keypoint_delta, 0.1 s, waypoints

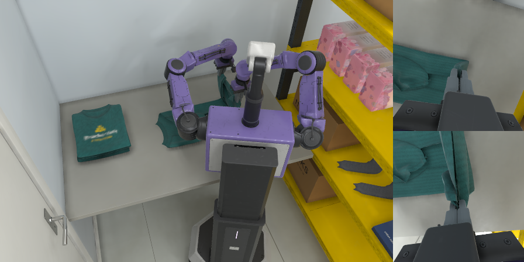R 212 1197 1288, -6 100 6, 93 3 36, 5. L 132 1196 1500, -13 96 24, 93 3 36, 7. Base. Camera 1423, 0 75 67, 100 0 0

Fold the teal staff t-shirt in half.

R516500506496501497504501502 L524501508496499499504499503 B497500509
